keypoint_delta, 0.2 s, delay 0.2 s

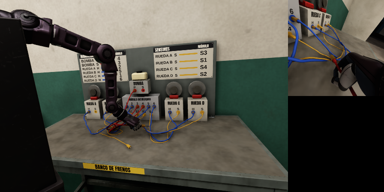R -75 389 862, 8 94 34, 97 0 -24, 0, tips 13 35 90, 16 42 92, 5 38 53, -8 36 47, -18 35 43. Base. Camera 423, -2 22 97, 100 7 0

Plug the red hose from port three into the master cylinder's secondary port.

R498509498500499500500499500t503513492i503487490m500500500r500499500l500499500
